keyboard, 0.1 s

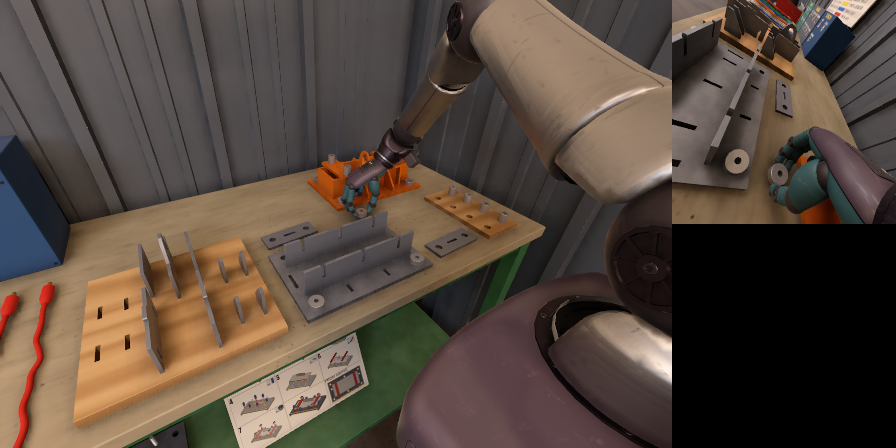R 69 431 701, 0 100 0, -98 0 -18, 24, tips 15 24 125, 24 64 125, 6 62 126, -10 40 66, -21 39 59. Base. Camera 434, 0 56 83, 100 -1 0

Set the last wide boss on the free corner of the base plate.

> r6 s1 x16 thumb 0 -1 0 middle 0 -1 -1
